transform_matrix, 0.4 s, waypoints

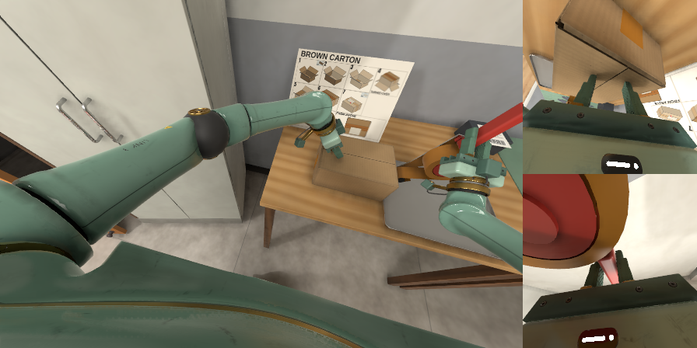R 587 -425 262, 90 -11 42, 4 99 16, 22. L 597 -130 120, 19 -54 -82, 94 33 0, 48. Base. Camera 134 16 583, 54 14 -83, 25 -97 0
right matrix: 0.429 0.044 0.902 0.587 0.128 0.986 -0.109 -0.425 -0.894 0.163 0.417 0.262; gripper: 0.022
left matrix: -0.268 0.944 0.194 0.597 0.772 0.331 -0.543 -0.130 -0.577 0.004 -0.817 0.120; gripper: 0.048
base: 0.000 0.000 0.000

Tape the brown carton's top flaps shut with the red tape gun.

right matrix: 0.429 0.045 0.902 0.590 0.132 0.985 -0.112 -0.398 -0.893 0.167 0.417 0.271; gripper: 0.000
left matrix: -0.275 0.943 0.190 0.597 0.775 0.334 -0.537 -0.129 -0.569 0.000 -0.822 0.118
